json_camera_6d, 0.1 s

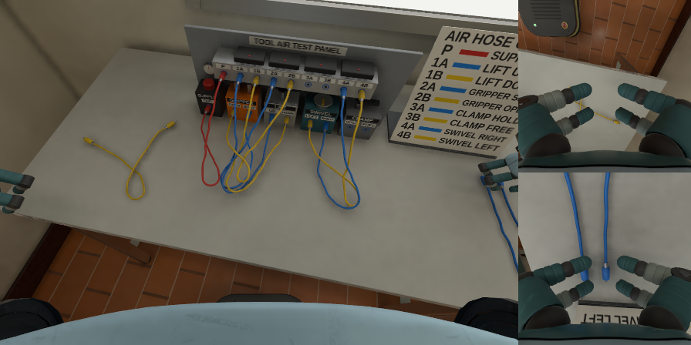R 616 33 659, 0 52 86, -100 -8 4, 28, tips 19 -22 109, 19 22 109, -19 23 109, -19 -22 109. L -452 55 458, 0 50 86, -100 0 0, 28, tips 19 22 109, 19 -22 109, -19 -22 109, -19 22 109. Base. Head 0 60. Camera 615, 0 -51 -86
{"right": {"position": [0.616, 0.033, 0.659], "rotation": [-0.087, 0.853, -0.514, -0.996, -0.076, 0.043], "gripper": 0.028, "thumb": [0.019, -0.022, 0.109], "index": [0.019, 0.022, 0.109], "middle": [-0.019, 0.023, 0.109], "ring": [-0.019, -0.022, 0.109]}, "left": {"position": [-0.452, 0.055, 0.458], "rotation": [-0.001, 0.864, -0.503, -1.000, 0.000, 0.001], "gripper": 0.028, "thumb": [0.019, 0.022, 0.109], "index": [0.019, -0.022, 0.109], "middle": [-0.019, -0.022, 0.109], "ring": [-0.019, 0.022, 0.109]}, "base": [0.000, 0.000, 0.000], "head": [-0.002, 1.040]}

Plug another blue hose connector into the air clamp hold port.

{"right": {"position": [0.612, 0.040, 0.674], "rotation": [-0.079, 0.853, -0.516, -0.997, -0.069, 0.039], "gripper": 0.019, "thumb": [0.019, -0.017, 0.109], "index": [0.019, 0.017, 0.109], "middle": [-0.019, 0.018, 0.108], "ring": [-0.019, -0.017, 0.109]}, "left": {"position": [-0.452, 0.055, 0.458], "rotation": [-0.001, 0.864, -0.503, -1.000, -0.001, 0.001], "gripper": 0.029, "thumb": [0.019, 0.022, 0.109], "index": [0.019, -0.022, 0.109], "middle": [-0.019, -0.022, 0.109], "ring": [-0.019, 0.022, 0.109]}, "base": [0.000, 0.000, 0.000], "head": [-0.002, 1.039]}
